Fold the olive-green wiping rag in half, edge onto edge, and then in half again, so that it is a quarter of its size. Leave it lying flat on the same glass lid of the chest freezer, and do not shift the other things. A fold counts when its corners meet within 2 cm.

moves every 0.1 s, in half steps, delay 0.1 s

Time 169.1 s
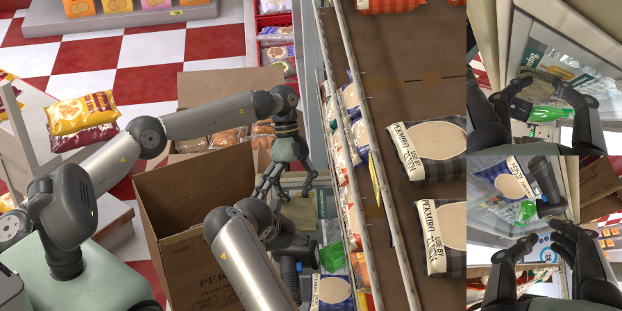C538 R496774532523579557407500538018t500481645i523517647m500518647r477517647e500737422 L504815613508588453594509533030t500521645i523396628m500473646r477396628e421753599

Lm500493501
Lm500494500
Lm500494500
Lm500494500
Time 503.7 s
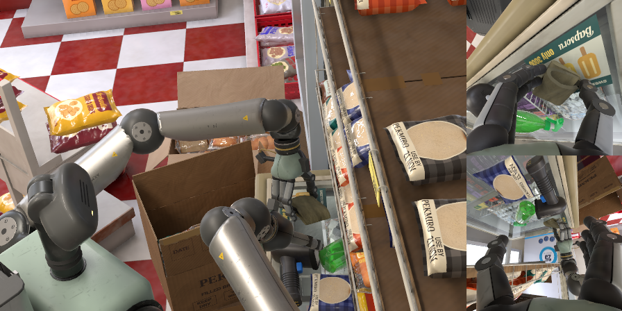C538 R495774532524579557407500538122t500429645i523569647m500569647r477569647e500736423 L503813600507597476566514574062t500569645i523495645m500490647r477461647e422742588

Li500503498
hold
Li500502498
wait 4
Li500503498m500504498
hold
hold
Li500501499
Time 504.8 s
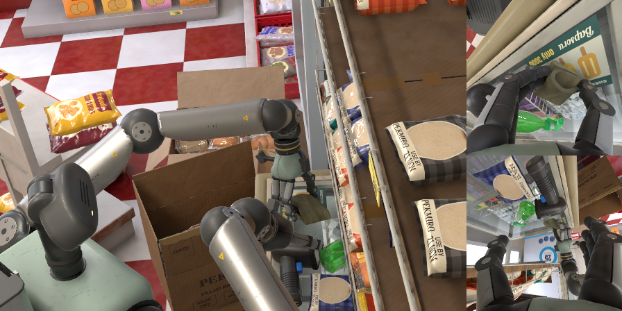C538 R495774532524579557407500538122t500429645i523569647m500569647r477569647e500736423 L503813600507597476566514574057t500569645i523502640m500494645r477461647e422742588

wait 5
Li500496503m500495502
hold
hold
Li500498502
hold
hold
hold
hold
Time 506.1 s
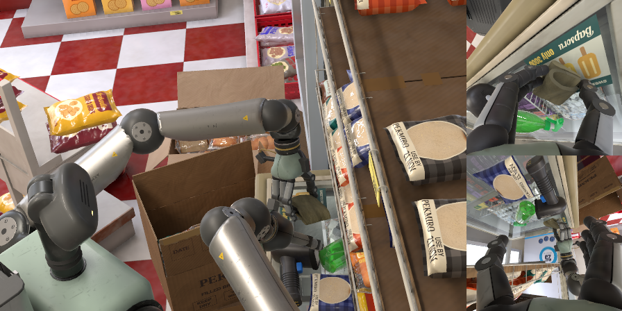C538 R495774532524579557407500538122t500429645i523569647m500569647r477569647e500736423 L503813600507597476566514574061t500569645i523498643m500490647r477461647e422742588

hold
Li500495503m500496500
hold
Lm500496500
Li500497501m500497500
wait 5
Li500497500m500496500r500503500
hold
Li500497500
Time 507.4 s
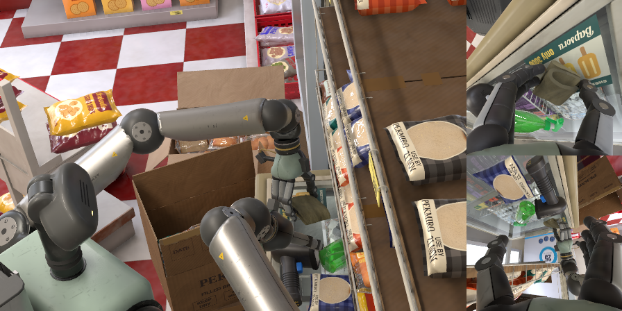C538 R495774532524579557407500538122t500429645i523569647m500569647r477569647e500736423 L503813600507597476566514574066t500569645i523492646m500485647r477461647e422742588

Li500497500m500496500
Li500497500m500496500
Li500497500m500495500
Li500496500m500495500
Li500496500m500497500
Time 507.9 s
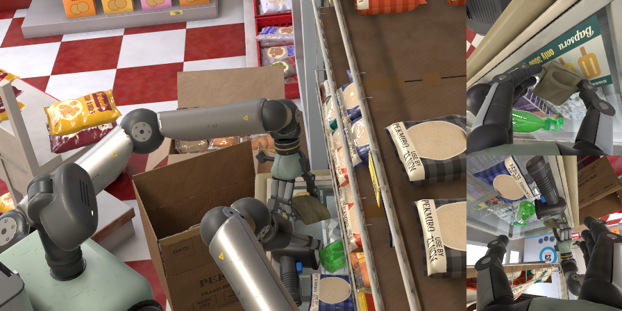C538 R495774532524579557407500538122t500429645i523569647m500569647r477569647e500736423 L503813600507597476566514574072t500569645i523487646m500479647r477464647e422742588

Li500496500
Li500495500
Li500495500
hold
L496496501
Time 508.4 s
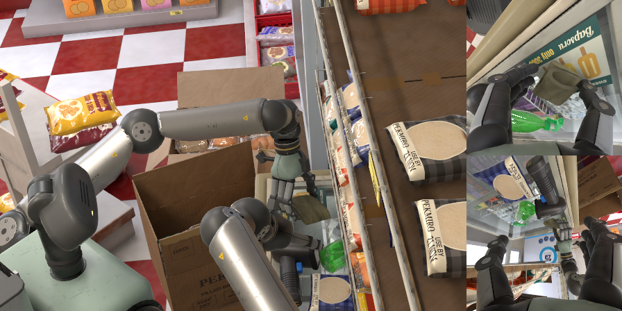C538 R495774532524579557407500538122t500429645i523569647m500569647r477569647e500736423 L503813600507597476566514574075t500569645i523482646m500476647r477464647e422742588

L499488506502504500500
L499478512504508499500
L495474511508514500500
L492474507513518499500
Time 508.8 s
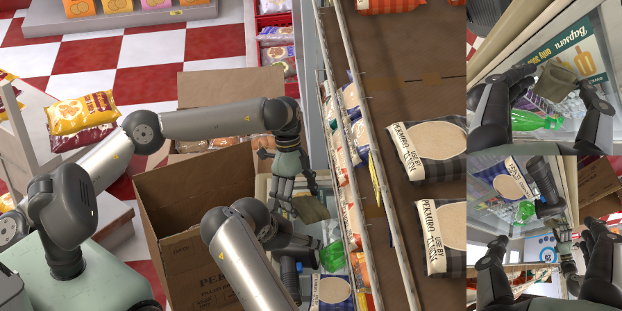C538 R495774532523579557407500538122t500429645i523569647m500569647r477569647e500736423 L503811601506597477568513572075t500569645i523479646m500476647r477464647e423741586

L487478501513518499500
L484482499513518499500
L482490496512520501500
L483494494510520500500
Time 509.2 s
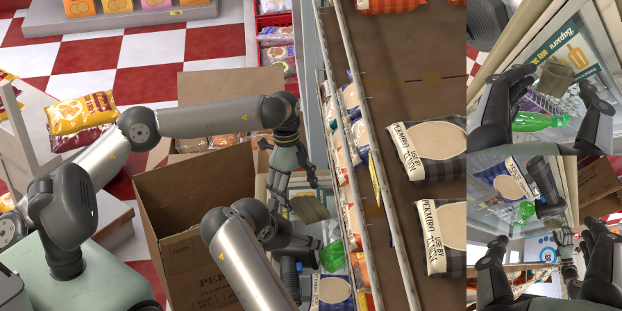C538 R495774532524579557407500538122t500429645i523569647m500569647r477569647e500736423 L502807602504599485577506563075t500569645i523479646m500476647r477464647e422736583

L483496492508520500500
L481498494508520500500
L479498493511520498500
L479498491511520498500
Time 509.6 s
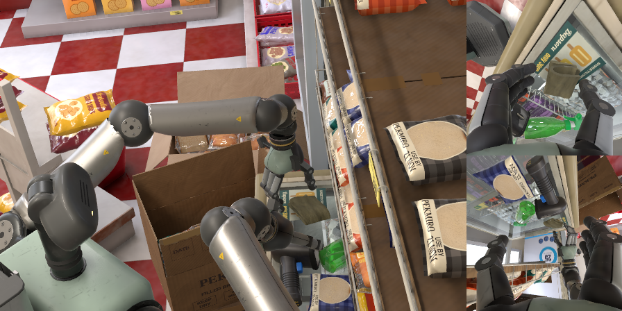C538 R495774532523579557407500538122t500429645i523569647m500569647r477569647e500736423 L498806601502600492586502551075t500569645i523479646m500476647r477464647e419731582

L479496491508522500500
L481496494508520500500
L489498495506512499500
L494498499
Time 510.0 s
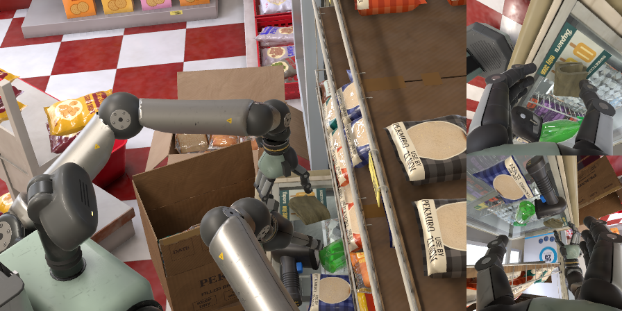C538 R495774532523579557407500538122t500429645i523569647m500569647r477569647e500736423 L495806600502600499593499537075t500569645i523479646m500476647r477464647e415725582

hold
hold
L494502499500502500500
L488504497500504502500
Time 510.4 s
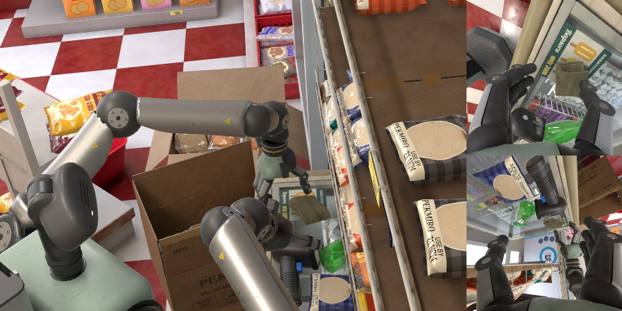C538 R495774532523579557407500538122t500429645i523569647m500569647r477569647e500736423 L494806599502600500594498535075t500569645i523479646m500476647r477464647e414725582

L488504497
L488506499500502502500
L488508497
L490508498498502500500
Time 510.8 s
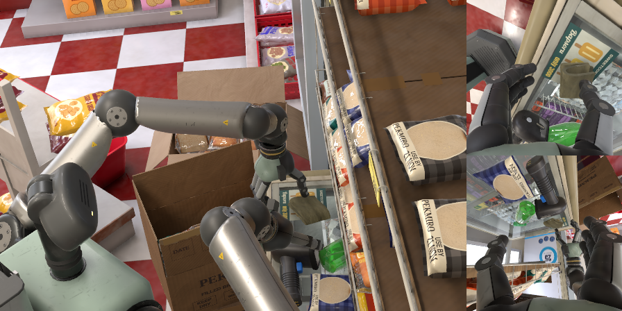C538 R495774532523579557407500538122t500429645i523569647m500569647r477569647e500736423 L492807599500600500594500533075t500569645i523479646m500476647r477464647e413724582

L492508498498502500500
L492508500
L490506500
L488502497
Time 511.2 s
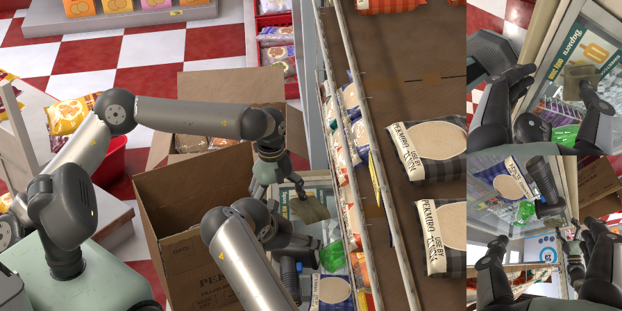C538 R495774532524579557407500538122t500429645i523569647m500569647r477569647e500736423 L491809599500600499595500532075t500569645i523479646m500476647r477464647e413724584

hold
hold
hold
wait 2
L494498501
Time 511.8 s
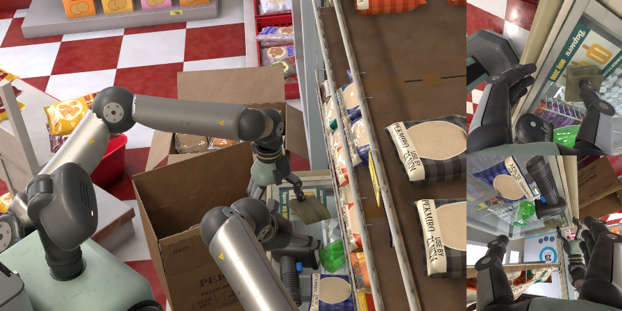C538 R495774532524579557407500538122t500429645i523569647m500569647r477569647e500737423 L490810598500600499595500532075t500569645i523479646m500476647r477464647e412724585

hold
L494498499
L492498498
hold
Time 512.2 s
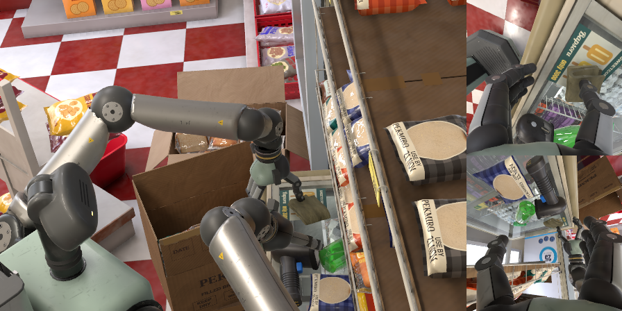C538 R495774532523579557407500538122t500429645i523569647m500569647r477569647e500737423 L489810598500600499595500532075t500569645i523479646m500476647r477464647e411724586

L494498501
hold
hold
L496500499
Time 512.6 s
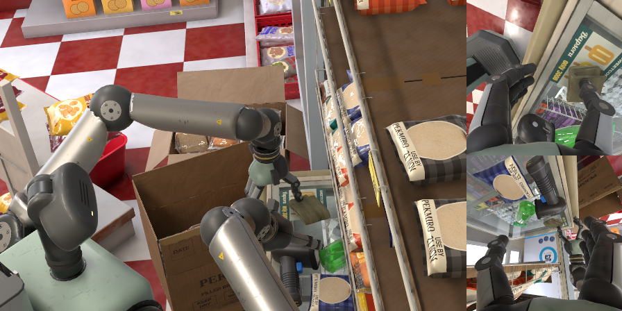C538 R495774532524579557407500538122t500429645i523569647m500569647r477569647e500737423 L489810598500600499595500532075t500569645i523479646m500476647r477464647e410723586

hold
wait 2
L496500499
L494500499
L494500501
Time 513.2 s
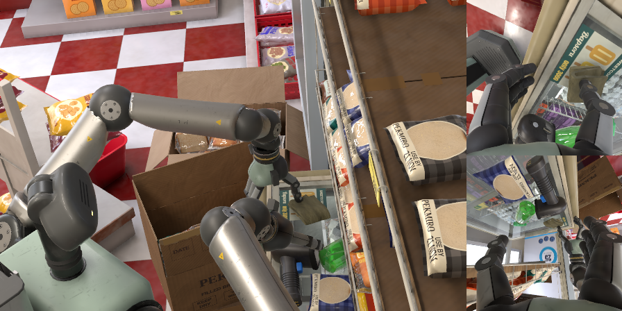C538 R495774532523579557407500538122t500429645i523569647m500569647r477569647e500737423 L488810598500600499595500532075t500569645i523479646m500476647r477464647e410723586

L494500501
L494500499
L494498499
L494498501
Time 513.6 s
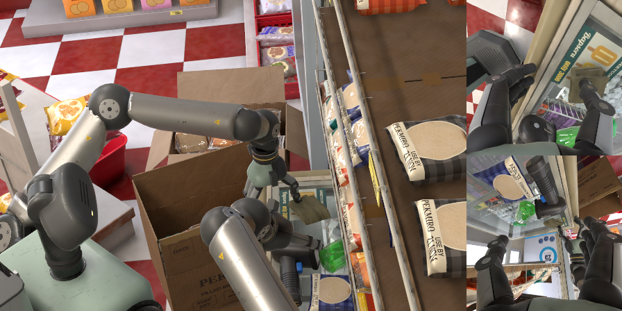C538 R495774532524579557407500538122t500429645i523569647m500569647r477569647e500737423 L488810598500600499595500532075t500569645i523479646m500476647r477464647e410723587

L494498501
L496498499
hold
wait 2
L494500501
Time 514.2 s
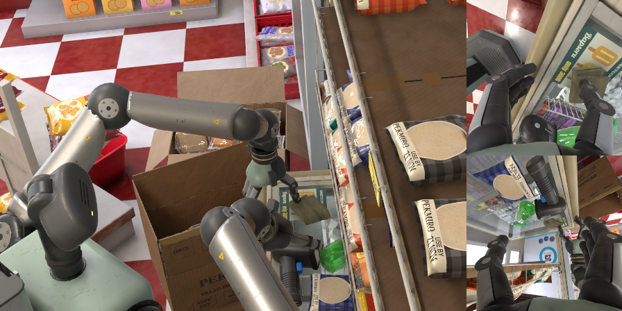C538 R495774532523579557407500538122t500429645i523569647m500569647r477569647e500737423 L487810598500600499595500532075t500569645i523479646m500476647r477464647e409723587

L492502500
L492500500
L492500500
L494498501
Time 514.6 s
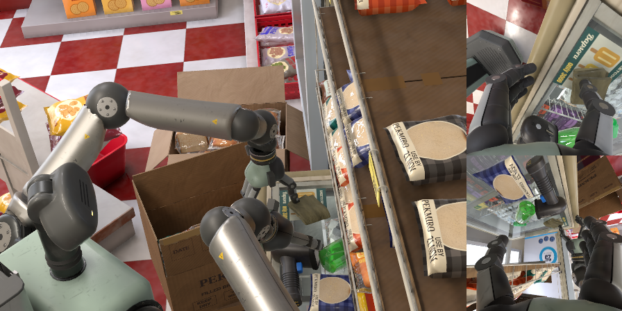C538 R495774532523579557407500538122t500429645i523569647m500569647r477569647e500737423 L486811598500600499595500532075t500569645i523479646m500476647r477464647e408723588

hold
hold
hold
L494490501
L492482500
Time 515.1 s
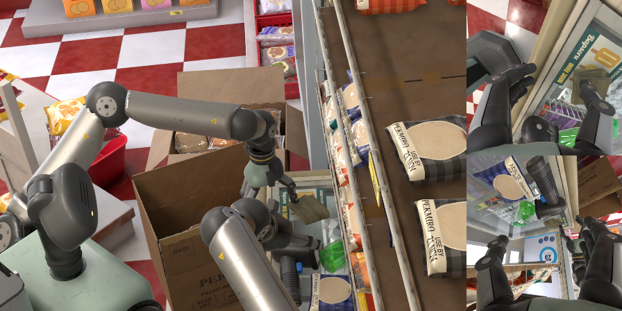C538 R495774532523579557407500538122t500429645i523569647m500569647r477569647e500737423 L486810598500600499595500532075t500569645i523479646m500476647r477464647e408722588

L494478499
L500480500
L508486502
L514492501500498500500
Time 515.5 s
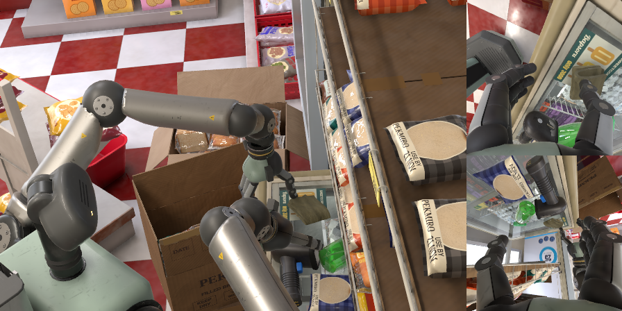C538 R495774532524579557407500538122t500429645i523569647m500569647r477569647e500737423 L486806598500600499595500532075t500569645i523479646m500476647r477464647e407721587

L516498501
L518498502502498498500
L516498501
L516498501500498498500
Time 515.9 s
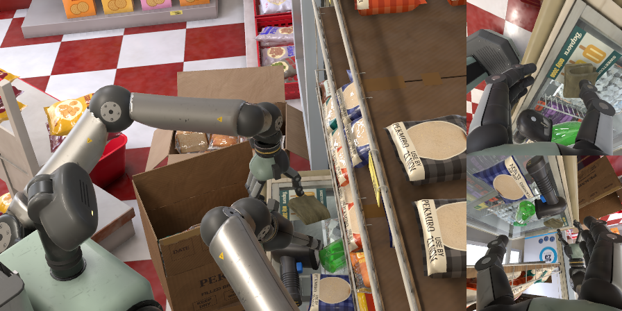C538 R495774532524579557407500538122t500429645i523569647m500569647r477569647e500737423 L490806599500600500594500533075t500569645i523479646m500476647r477464647e411722584

L518498504500496498500
L516498503
L508498500
hold
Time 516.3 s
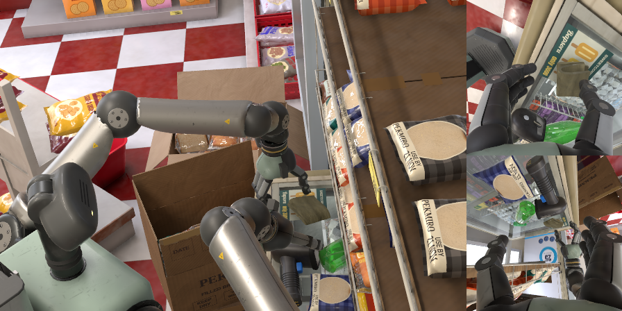C538 R495774532524579557407500538122t500429645i523569647m500569647r477569647e500736423 L494806599501600500594499535075t500569645i523479646m500476647r477464647e414725582

L498498500500500498500
hold
hold
L507500504498500502500
